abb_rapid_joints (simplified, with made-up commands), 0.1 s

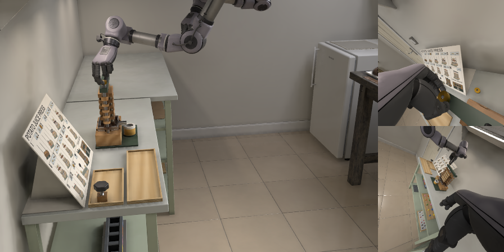R joints -16 50 129 72 -71 -40, 347 -302 329, 0 0 -100, 38 93 0, 96, tips 15 -10 124, 26 103 125, 5 104 125, -11 40 66, -27 37 59. L joints 23 3 76 -33 -91 76, 539 395 288, -1 -1 -100, -17 -98 1, 20, tips 15 -26 124, 22 -62 125, 5 -60 124, -11 -40 59, -27 -38 54. Torso joints 710. Base. Camera -217 1913 757, 24 -90 -37, -97 -25 -2
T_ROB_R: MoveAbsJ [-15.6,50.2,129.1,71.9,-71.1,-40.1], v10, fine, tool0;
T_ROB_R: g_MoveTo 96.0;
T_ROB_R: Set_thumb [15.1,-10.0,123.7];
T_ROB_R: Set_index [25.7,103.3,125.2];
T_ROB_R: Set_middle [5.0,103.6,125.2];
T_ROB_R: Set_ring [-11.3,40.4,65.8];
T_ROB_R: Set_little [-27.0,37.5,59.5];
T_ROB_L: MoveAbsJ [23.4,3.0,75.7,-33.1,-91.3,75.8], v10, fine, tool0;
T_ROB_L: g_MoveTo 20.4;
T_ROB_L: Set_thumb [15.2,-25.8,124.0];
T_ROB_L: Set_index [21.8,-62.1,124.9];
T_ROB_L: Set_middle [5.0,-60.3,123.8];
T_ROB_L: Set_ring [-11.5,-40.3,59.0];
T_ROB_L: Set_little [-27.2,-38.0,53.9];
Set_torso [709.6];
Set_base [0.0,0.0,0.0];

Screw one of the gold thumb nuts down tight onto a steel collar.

T_ROB_R: MoveAbsJ [-15.7,50.0,129.2,71.8,-71.1,-40.1], v10, fine, tool0;
T_ROB_R: Set_thumb [15.0,-10.0,124.0];
T_ROB_R: Set_index [25.9,103.3,125.4];
T_ROB_R: Set_middle [5.0,103.8,125.2];
T_ROB_R: Set_ring [-11.4,40.4,65.9];
T_ROB_R: Set_little [-27.1,37.8,59.1];
T_ROB_L: MoveAbsJ [15.7,6.9,87.6,-21.8,-79.6,51.0], v500, fine, tool0;
T_ROB_L: g_MoveTo 5.3;
T_ROB_L: Set_thumb [17.2,-45.8,118.0];
T_ROB_L: Set_index [20.8,-52.1,121.9];
T_ROB_L: Set_middle [5.0,-54.3,121.8];
T_ROB_L: Set_ring [-11.5,-41.3,56.9];
T_ROB_L: Set_little [-27.2,-39.0,51.9];
